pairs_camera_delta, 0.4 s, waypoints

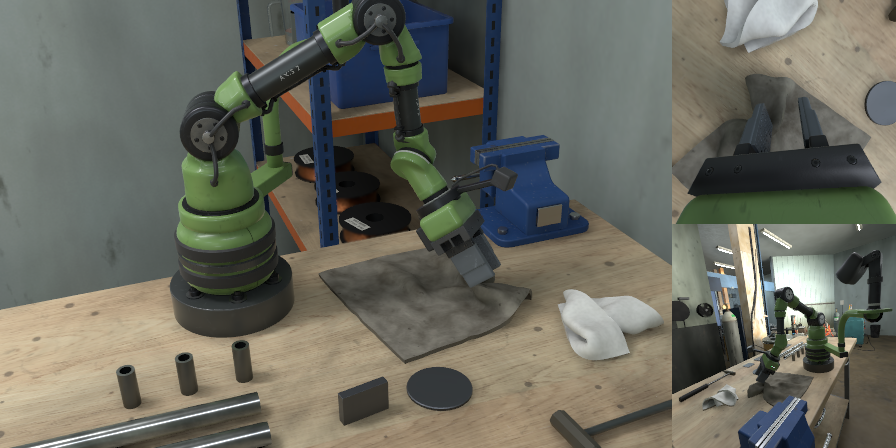R 201 62 1054, 53 85 1, -37 24 -90, 35. Camera 602, -5 -89 -45

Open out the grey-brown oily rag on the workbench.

position x=-29 y=-21 z=-13 rotation rx=+11.2 ry=+0.3 rz=+12.4 grip=-15
